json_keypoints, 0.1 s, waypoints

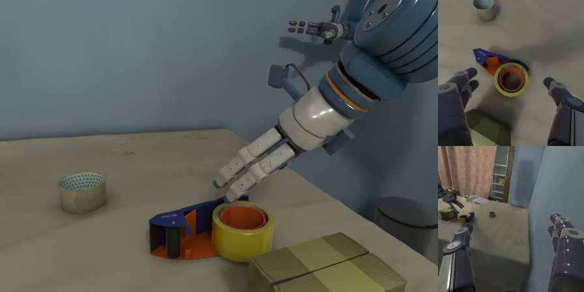R 568 -177 366, 57 82 -6, 81 -54 21, 126, tips 0 -75 146, 12 74 147, -12 74 147. L 505 538 130, 60 -18 -78, -31 -95 -1, 113, tips 0 65 145, 12 -64 147, -12 -64 146. Camera 408 905 290, 38 -87 -31, -91 -41 4
{"right": {"points": [500.5, -276.2, 373.4, 508.9, -137.7, 351.0, 627.7, -217.1, 381.4], "thumb": [0.0, -74.9, 145.6], "index": [11.5, 73.6, 146.7], "middle": [-11.5, 73.6, 146.7]}, "left": {"points": [433.2, 559.6, 223.6, 484.4, 474.7, 128.8, 524.9, 601.0, 130.4], "thumb": [0.0, 65.4, 145.3], "index": [11.5, -64.4, 146.6], "middle": [-11.5, -64.4, 146.3]}}

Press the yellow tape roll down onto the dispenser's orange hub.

{"done": true}
